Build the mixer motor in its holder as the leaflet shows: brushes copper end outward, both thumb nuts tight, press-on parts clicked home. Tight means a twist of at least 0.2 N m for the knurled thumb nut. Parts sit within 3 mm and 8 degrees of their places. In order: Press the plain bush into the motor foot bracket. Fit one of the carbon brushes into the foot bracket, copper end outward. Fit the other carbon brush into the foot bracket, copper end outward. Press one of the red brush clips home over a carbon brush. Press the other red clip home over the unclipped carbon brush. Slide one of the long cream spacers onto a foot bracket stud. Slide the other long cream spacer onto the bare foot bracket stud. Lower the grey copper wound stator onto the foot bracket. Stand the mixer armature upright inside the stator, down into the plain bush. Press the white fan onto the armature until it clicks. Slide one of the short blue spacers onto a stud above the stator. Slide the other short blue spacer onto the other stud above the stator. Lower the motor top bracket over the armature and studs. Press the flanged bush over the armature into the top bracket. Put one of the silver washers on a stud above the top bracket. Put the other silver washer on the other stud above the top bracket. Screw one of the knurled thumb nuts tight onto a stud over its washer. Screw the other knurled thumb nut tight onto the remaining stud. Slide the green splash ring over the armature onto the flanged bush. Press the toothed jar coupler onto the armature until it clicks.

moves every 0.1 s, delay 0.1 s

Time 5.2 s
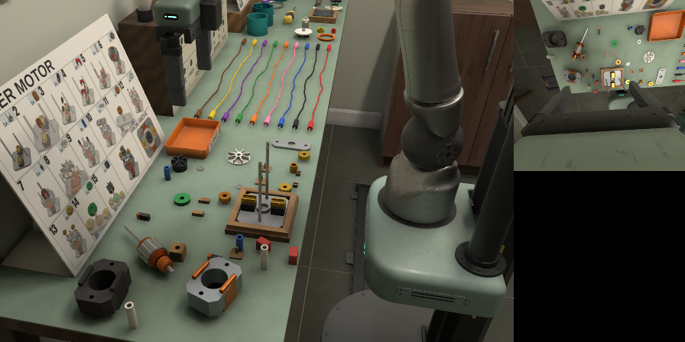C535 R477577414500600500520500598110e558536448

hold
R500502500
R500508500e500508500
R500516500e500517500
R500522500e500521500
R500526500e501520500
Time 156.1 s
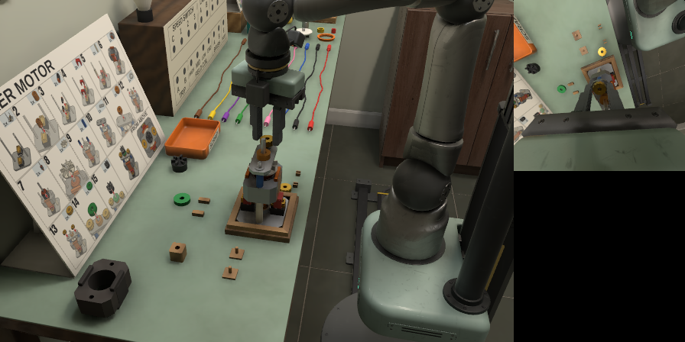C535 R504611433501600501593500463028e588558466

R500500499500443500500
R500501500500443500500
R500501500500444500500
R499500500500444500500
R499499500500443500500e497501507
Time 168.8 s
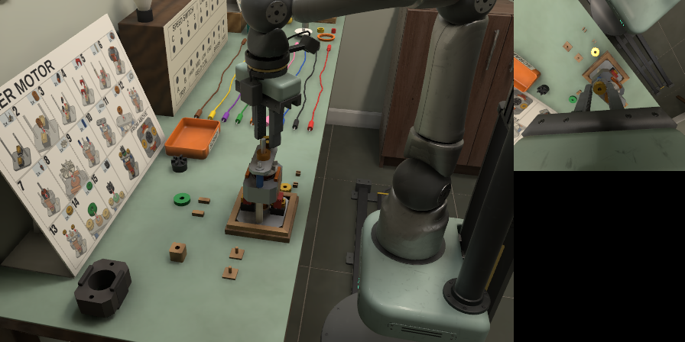C535 R504612433501600500566500425028e588558464

R500500500500458500500
R500500500500451500500
R500500500500454500472
R500500500500471500500
R500500500500494500500
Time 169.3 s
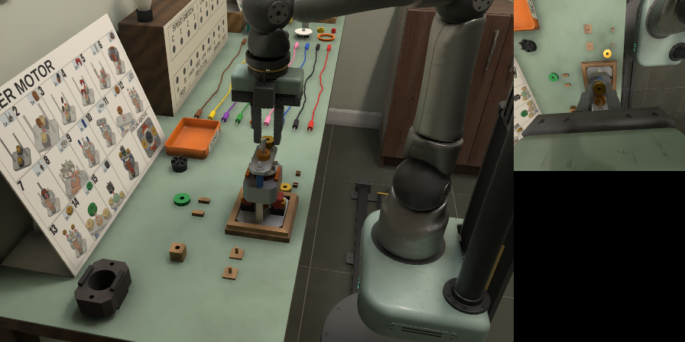C535 R504612433501600501599500488023e587558466

R500500500500520500500
R500500500500541500500
R500500500500550500500
R500500500500548500500
R499500500500529500500
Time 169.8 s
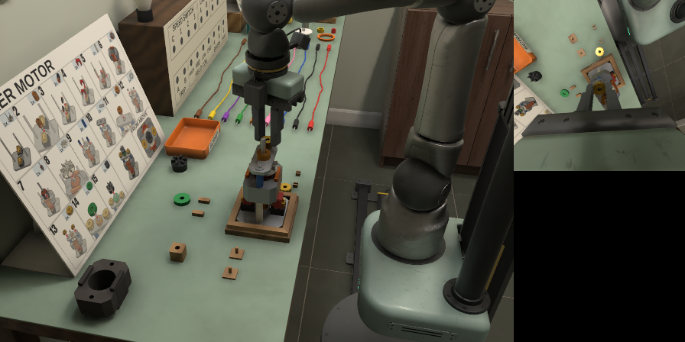C535 R504612433501600501577499436023e588558465

R499500500500511500500
hold
hold
R500500501501501501514
R500500501501501501505
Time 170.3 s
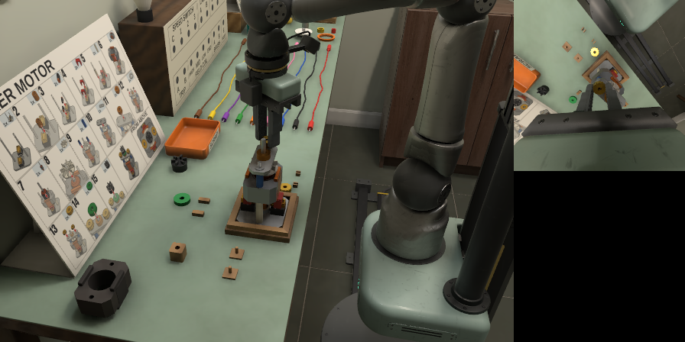C535 R504612432501600500565499424023e588558464

R500500500500500500500
hold
hold
hold
R500500500500500500472
hold
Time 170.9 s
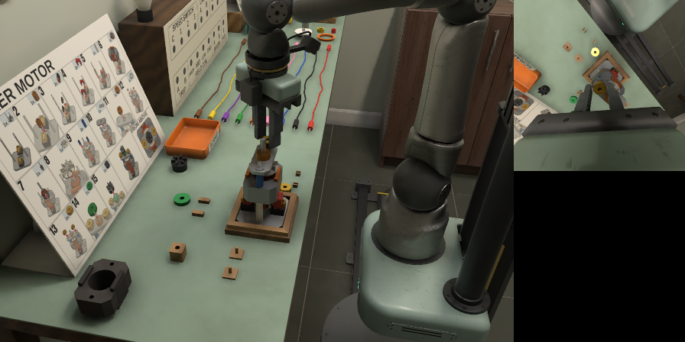C535 R504612433501600501565500424028e588558464

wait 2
R500500500500501500500
R500500500500502500500
R500500500500504500500
R500500500500505500500
hold
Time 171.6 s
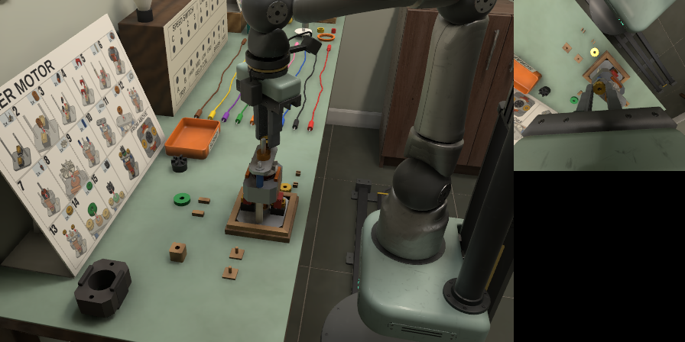C535 R504612433501600501562500422023e588558464

R500500500500502500500
R500500500500502500500
R500500500500502500500
R500500500500502500500
R500500500500502500500
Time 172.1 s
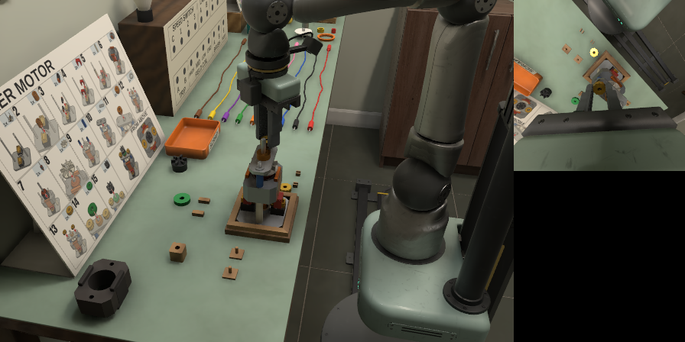C535 R504612433501600501560500420023e588558464

R500500500500503500500
R500500500500504500500
R500500500500504500500
R499500500500503500500
R500500500500503500500
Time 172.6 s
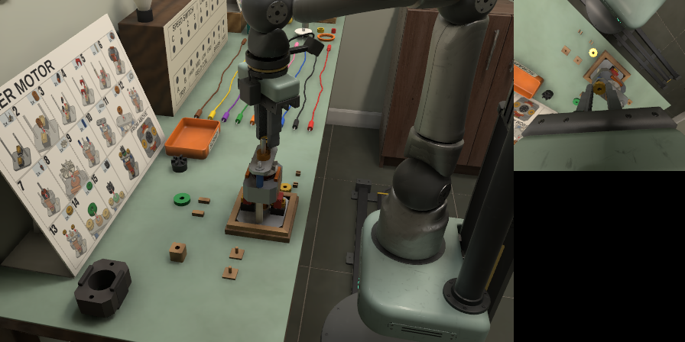C535 R504612433501600501556500417023e588558464

hold
hold
R500500500500501500514
R500500500500501500505
hold
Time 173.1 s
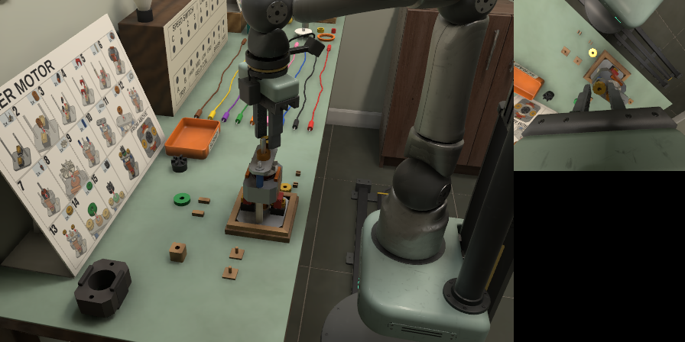C535 R504612433501600501555500416037e588558464

hold
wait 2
R500500501500476500500e498500505
R500501501500452500500
R500502500500445500500
R499503500500445500500
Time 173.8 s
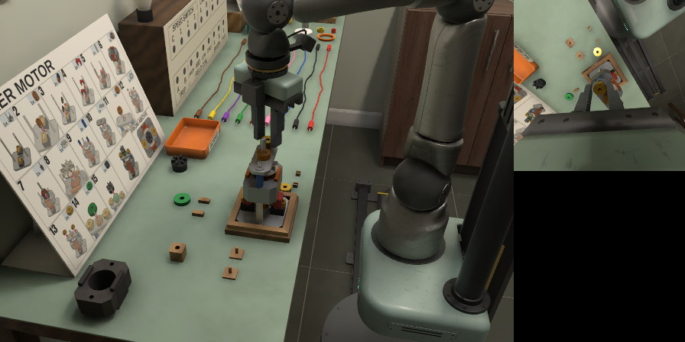C535 R504612433501600501581500441028e588558466

R499503500500445500500
R500503500500449500472
R500502500500468500500
hold
hold
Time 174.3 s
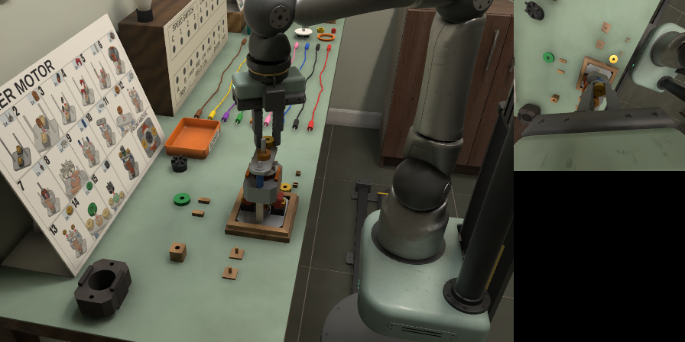C535 R504613433500600501596500527021e588558467

R500501500500502500500
R500501500500517500500e498501502
R500501500500533500500
R500501500500539500500
R500501500500538500500
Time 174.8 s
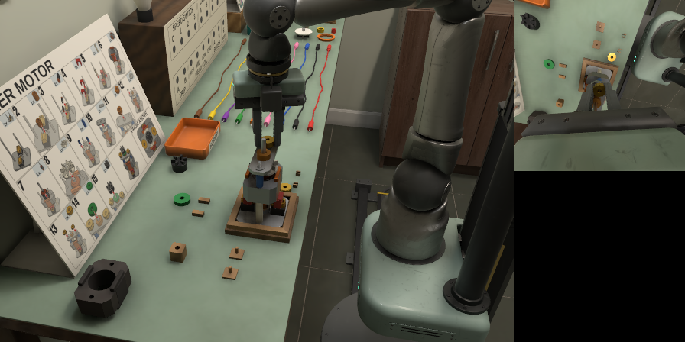C535 R504613433500600501600500505022e587558467

R499501500500532500500
R499500500500525500500
R499500500500518500500
R499500500500512501500
R499500500500507501500
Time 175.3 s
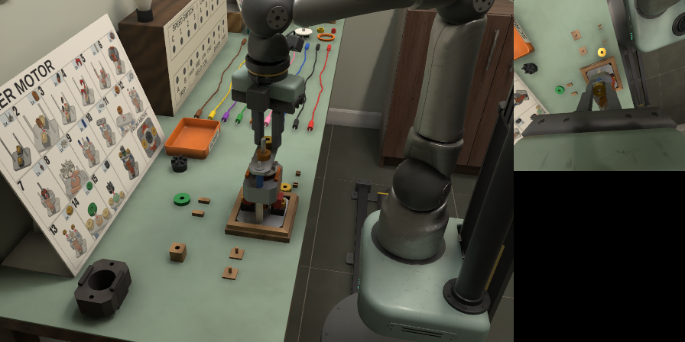C535 R505614433501600501588499452022e588558465

R499500500500504500500
R499500500500502500500
hold
hold
R499500500500500500514
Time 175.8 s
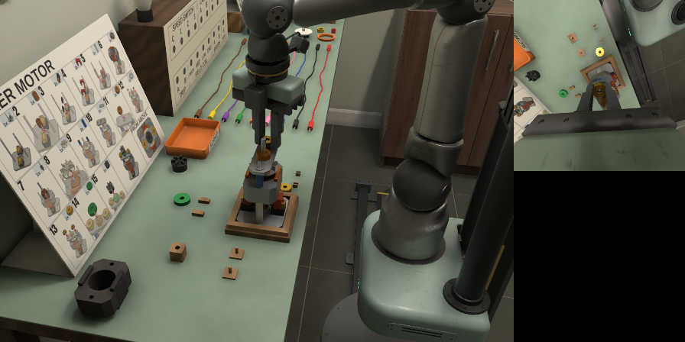C535 R504614433501600501583500445022e588558465

R499500500500500500507
hold
R500500500500499501500
hold
hold
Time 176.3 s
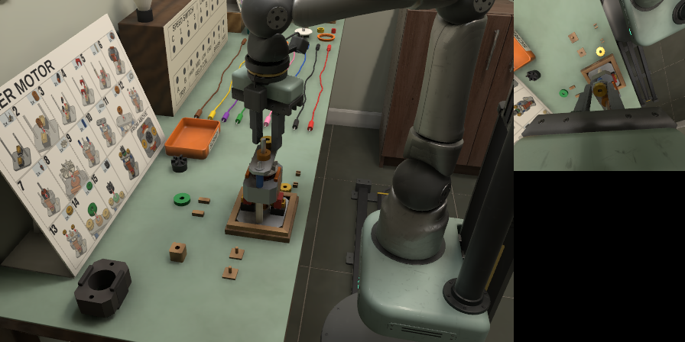C535 R504614433501600501583500445029e588558465

hold
hold
R501489501500496500500
R501478501500489500505
R503480503499473500500
R504488504498457500500e502501510
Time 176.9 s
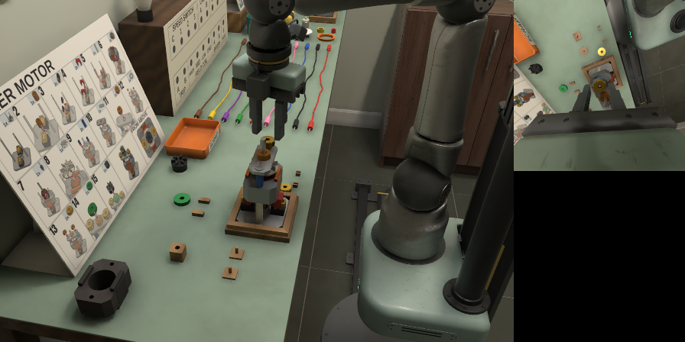C535 R505608433500600501590500457034e588558465

R505492506498449501500e503501514
R505496506498447501500e504501513
R505499506498447502500e504502514
R505500505499447502503e503503516
R506501505499448503500e503503517
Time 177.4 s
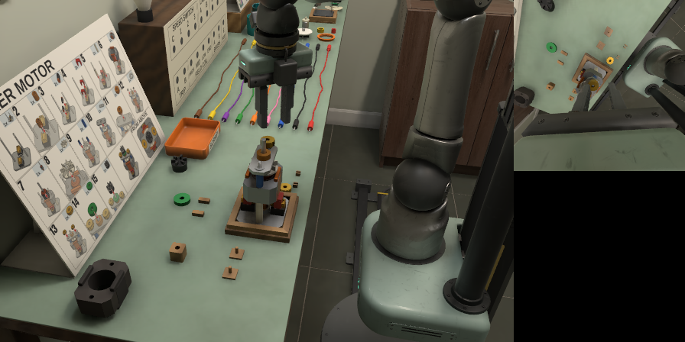C535 R507605436499600497586503551034e590559472

R505504505499448503503e502504519
R505505506499448503500e500505522
R505507506499447504500e499506525
R505509506500448504500e498508528
R505512505500449505500e495510530
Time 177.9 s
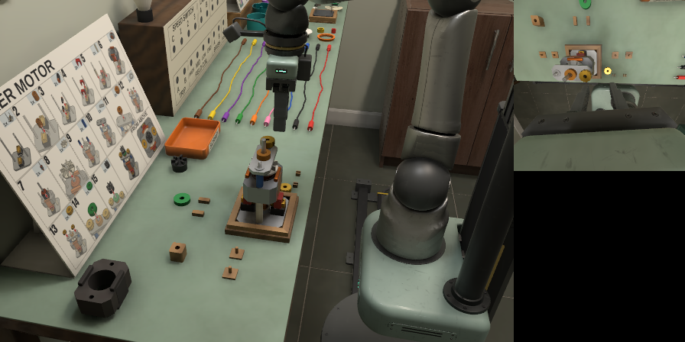C535 R510608439497600493501507600038e591561484

R505516505500449505500e493513533
R505520506500450505500e489515535
R504526505500453505500e487517536
R504533504500458505500e486519535
R503541503500469504500e488517527
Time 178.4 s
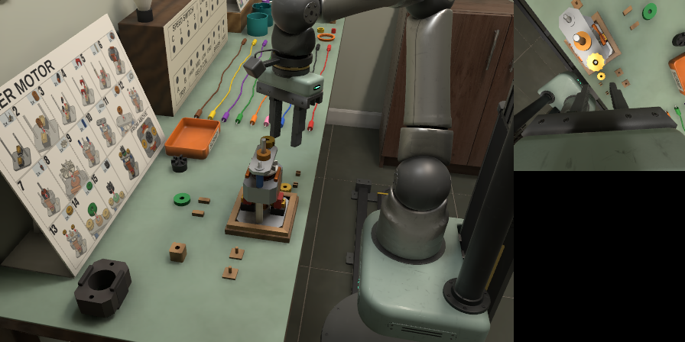C535 R513619442496599490420503559038e586569503

R502545502500481502500e491512518
R501539501500491501500e495506509
R501529501e498502503
R501515500e499501501
R500504500
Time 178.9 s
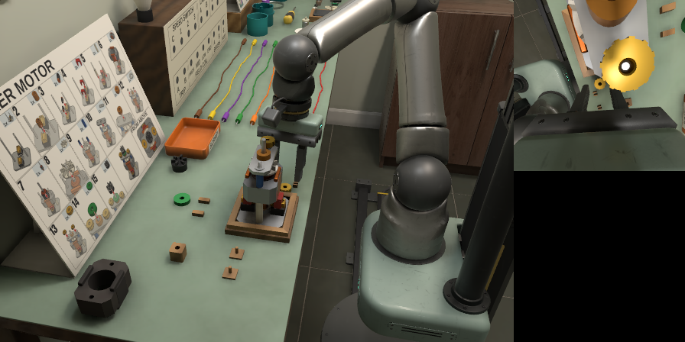C535 R514640443496599489407500537038e581575512

hold
hold
R500508500
R500515501
R500515501
R500511500
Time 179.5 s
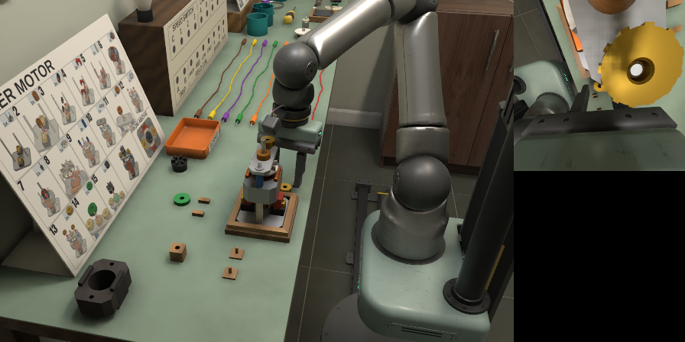C535 R514643443496599488407500537038e581575512

hold
R500501500
R500500500500500500480
hold
hold
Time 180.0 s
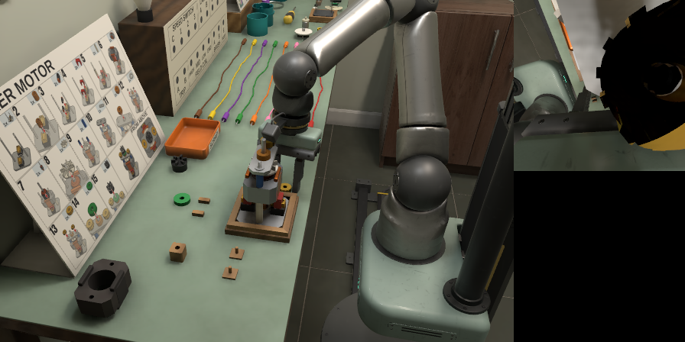C535 R514646443496599488407500537023e581574511

hold
R500500500500500500494
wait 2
R500488500
R500474500e502501502
R500463500e502501502
R499456499e501499498
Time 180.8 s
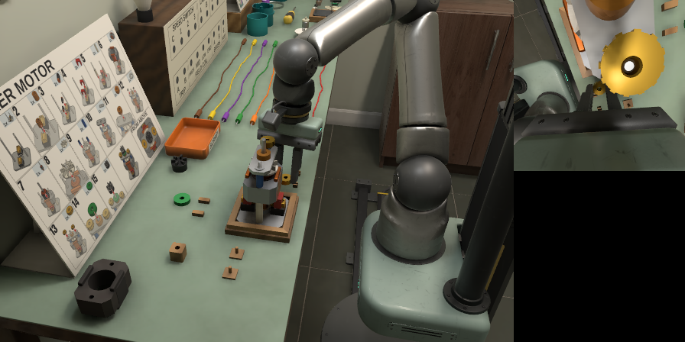C535 R514638443496599488407500537023e581575512

R498448496501499500500e499495493
R497444492501498500500e495492487
R494444486500497500500e490488480
R490448479500496500500e486485472
R485456469500494500500e481482462
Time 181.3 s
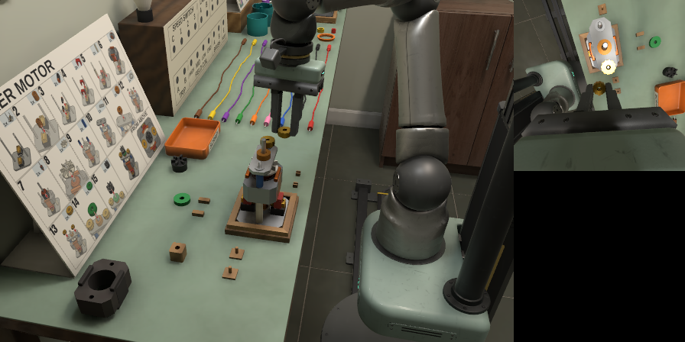C535 R511609439496599488406500534023e580571507

R481468461500493500500e479481455
R479492457500492500500e481484456
R480515459500492500500e485489462
R486525473e492495478
R494524488499498501500
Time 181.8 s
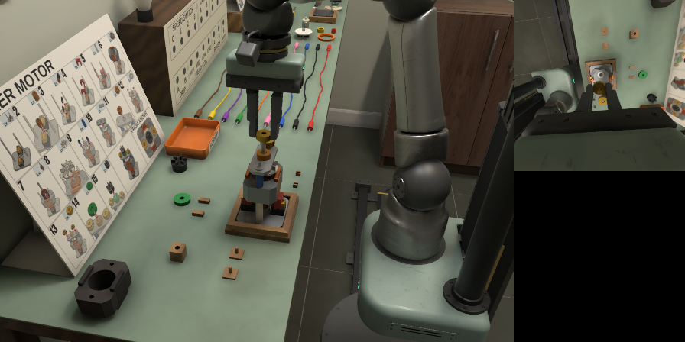C535 R502603418498599489402501521023e570563484

R498515497
hold
R500501500
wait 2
R500501500
R500503500500501501500
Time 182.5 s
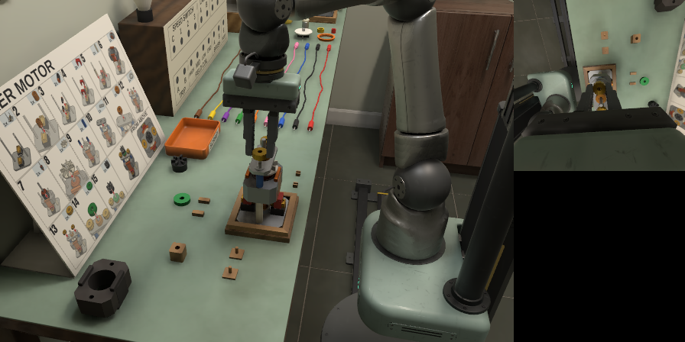C535 R501608416498599488402500520023e569563483

R499504501
R500505501
R500506500
R500506500
R500504500
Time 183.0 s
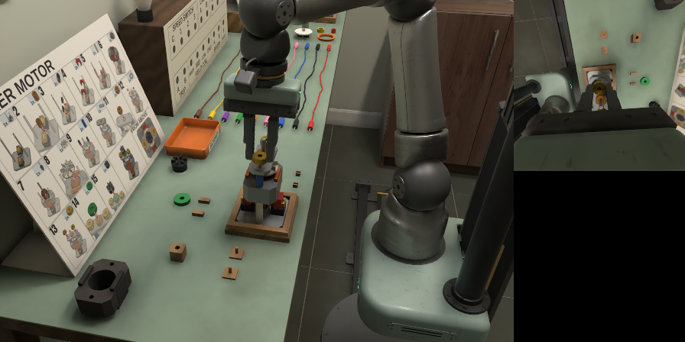C535 R501610416497599488402499521023e570563484

hold
R500501500
hold
R500501500500504500500
R500501500500523500500e511496493
R500500500500543500500
